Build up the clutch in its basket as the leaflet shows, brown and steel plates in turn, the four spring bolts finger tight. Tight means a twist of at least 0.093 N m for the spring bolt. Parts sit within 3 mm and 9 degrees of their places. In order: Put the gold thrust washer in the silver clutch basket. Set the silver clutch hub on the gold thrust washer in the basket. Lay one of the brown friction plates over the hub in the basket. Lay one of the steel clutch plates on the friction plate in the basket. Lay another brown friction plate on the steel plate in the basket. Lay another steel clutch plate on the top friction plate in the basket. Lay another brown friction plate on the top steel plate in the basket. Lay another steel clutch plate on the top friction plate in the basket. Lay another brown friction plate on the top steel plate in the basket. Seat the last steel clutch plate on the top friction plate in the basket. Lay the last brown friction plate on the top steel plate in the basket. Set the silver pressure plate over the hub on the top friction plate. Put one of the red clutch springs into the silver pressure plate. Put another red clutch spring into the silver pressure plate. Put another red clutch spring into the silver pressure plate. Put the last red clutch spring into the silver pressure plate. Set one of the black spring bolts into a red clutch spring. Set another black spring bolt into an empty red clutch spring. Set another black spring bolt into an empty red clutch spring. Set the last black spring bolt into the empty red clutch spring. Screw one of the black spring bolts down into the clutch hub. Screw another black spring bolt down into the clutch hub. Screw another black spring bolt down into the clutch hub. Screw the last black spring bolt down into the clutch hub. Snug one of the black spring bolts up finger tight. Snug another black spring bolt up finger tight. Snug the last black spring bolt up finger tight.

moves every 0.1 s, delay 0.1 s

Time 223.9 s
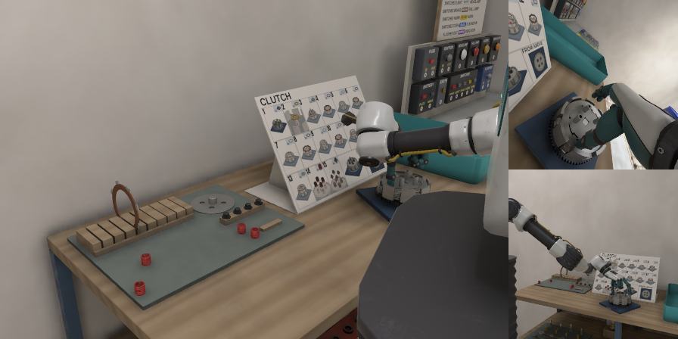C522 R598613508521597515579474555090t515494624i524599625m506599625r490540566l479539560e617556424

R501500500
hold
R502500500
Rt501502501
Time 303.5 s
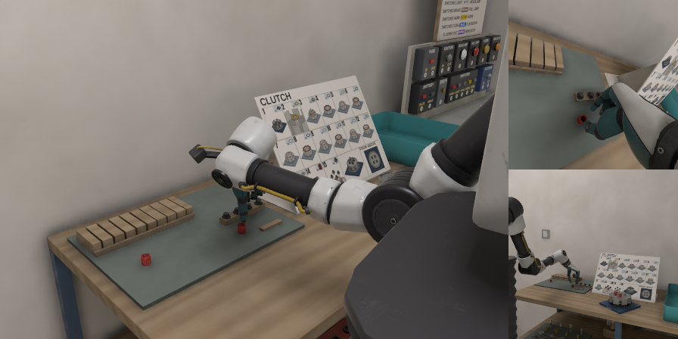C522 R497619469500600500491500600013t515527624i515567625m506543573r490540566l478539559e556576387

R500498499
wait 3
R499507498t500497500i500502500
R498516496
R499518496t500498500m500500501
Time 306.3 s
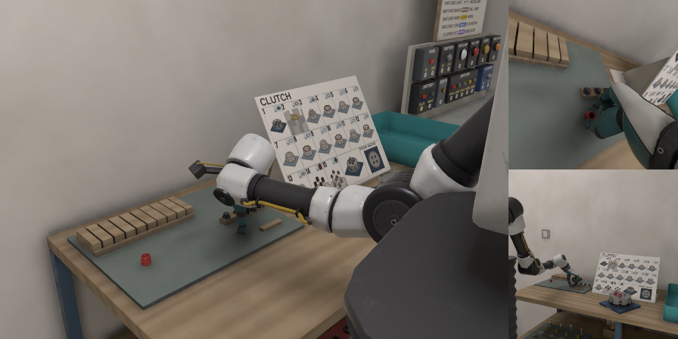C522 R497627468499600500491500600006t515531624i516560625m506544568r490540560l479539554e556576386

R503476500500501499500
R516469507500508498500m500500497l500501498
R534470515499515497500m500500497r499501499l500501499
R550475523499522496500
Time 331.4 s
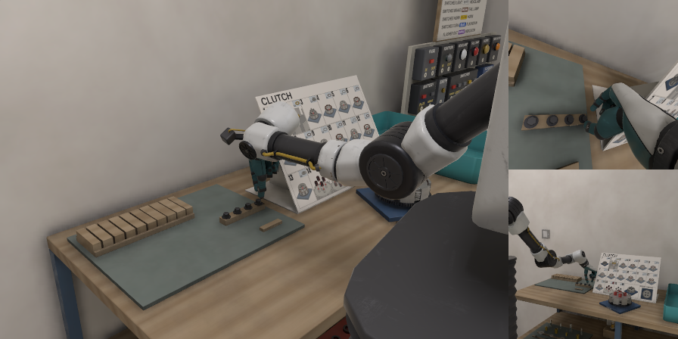C522 R506619498500600501477499597012t515528624i515566626m506543574r490540566l479540560e559566408

R499509498
R499504498
R500501498
hold
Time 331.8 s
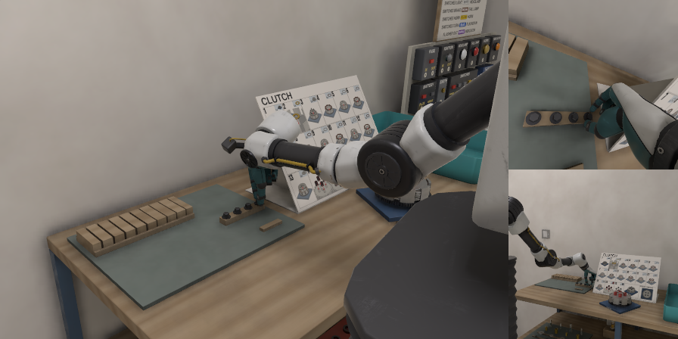C522 R506624497500600500475500597009t515529624i515564626m506543574r490540566l479539560e558566408

hold
hold
Rt500505500i501494500
hold
Rt500505500i501493500
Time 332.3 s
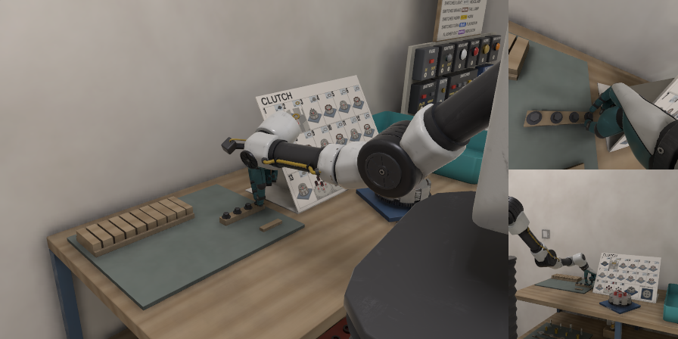C522 R506624497500600500475500597006t515532625i516561626m506543574r490540566l479539560e558566408

Rt500505500i500493500
Rt500501499i500497499
Rt501506498i501494497m500500499r500500499l500501499
Rt501511496i502490495m500500497r500500497l500500497
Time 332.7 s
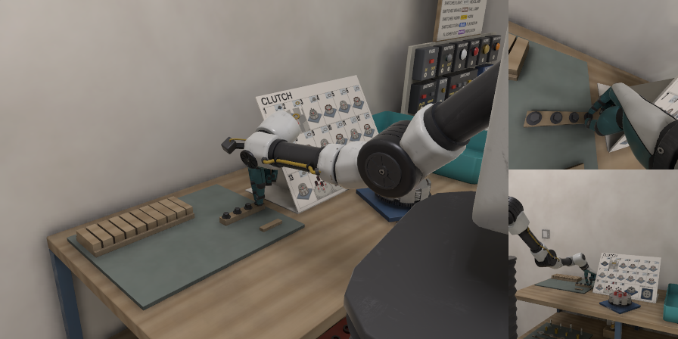C522 R506624497500600500475500597002t515533625i516557626m506543574r490540566l479539560e558566408

Rt502513496i502489496l501500497
Rm500500497r500500497l501500497
Rm500500497r500500497l501501497
R500495499t501511497m500500497r500500497
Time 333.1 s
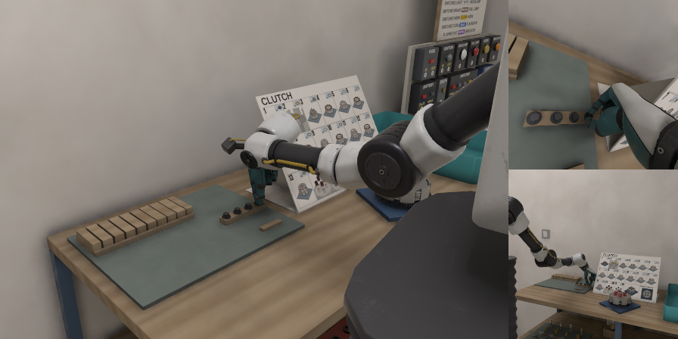C522 R506624497500600500475500597000t515535624i516557625m506543570r490540563l479539556e558566408

R500491499m500500497r500500497l500500498
R499483498m500500497r500500497l500500498
R496476495
R501473485502503499500m500500497r500501498l500501498
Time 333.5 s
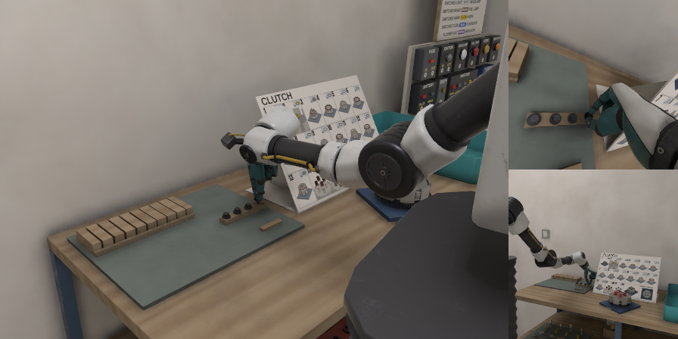C522 R506620497500600500475500597000t515535624i516557625m506544567r491540559l479540553e559566408

R513477470504508497500
R528483461504514497500
R544485464503518500500m500501498r499501499l500501499
R558486476502522503500
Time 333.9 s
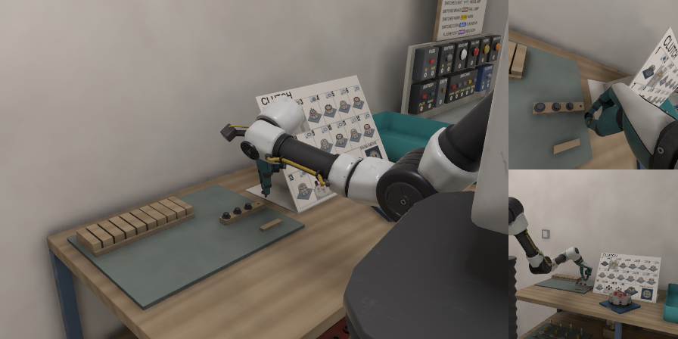C522 R512612486502600504488496599000t515535624i516557625m506544564r491541557l479541552e564574400

R567489494499523505500
R570490508497523506500r500502499
R569490516496524504500
R567488517497525502500
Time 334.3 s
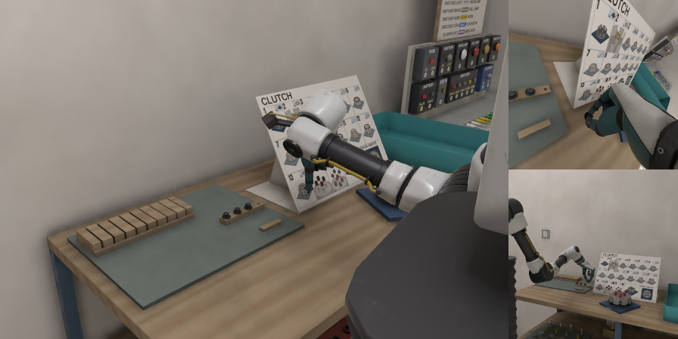C522 R539608484496600503519497598001t515535624i516557625m506545563r490542556l478542551e585580398

R564486517497526499500
R564486518497526498500
R563486520497526498500
R563487521498525498500
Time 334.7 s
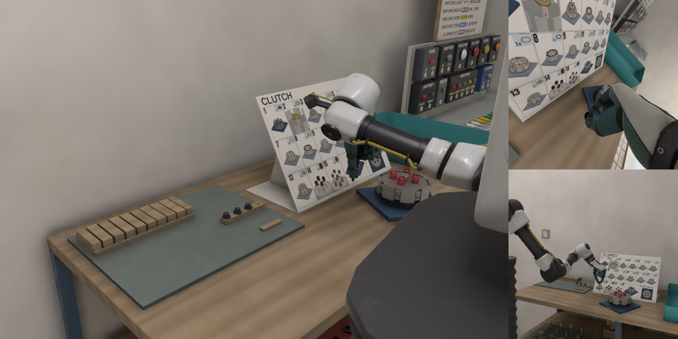C522 R562604491496600501549501587001t515535624i516557625m506545563r490543556l478542551e603573408

R560487521499524498500
R555490518499522498500
R542496513500518499500
R528504507501512499500
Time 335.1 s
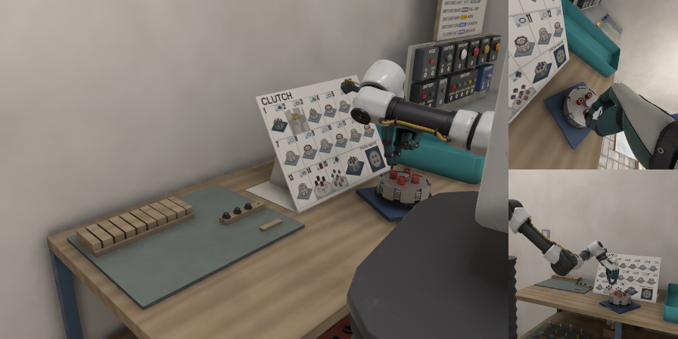C522 R589600500498600500577501563001t515535624i516557625m506545563r490543556l478542551e617562417

R512511502501506499500
R503512500
R499507499
hold
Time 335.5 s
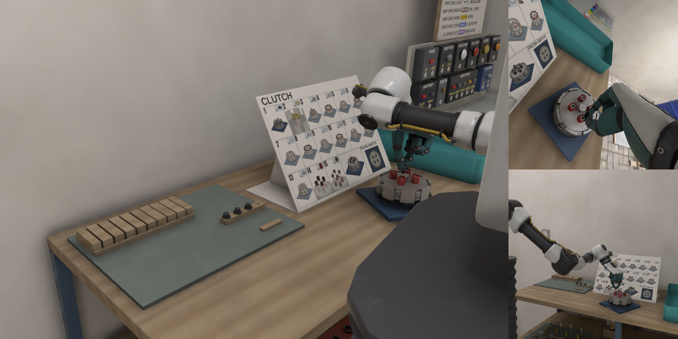C522 R594604501499600500582501557001t515535624i516557625m506545563r490543556l478542551e618561418

hold
hold
Rt503511496
hold
hold
